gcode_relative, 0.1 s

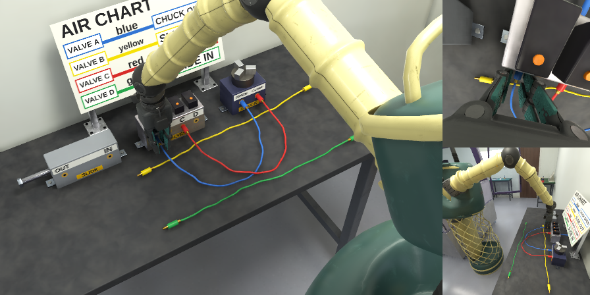R 870 -272 56, 0 0 -100, -29 -96 0, 22. Base. Camera 60 306 1131, 46 -47 -75, -73 -69 -2

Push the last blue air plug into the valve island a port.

G91 G1 X0.0 Y0.0 Z0.0 A0.0 B0.0 C0.0 S26.4
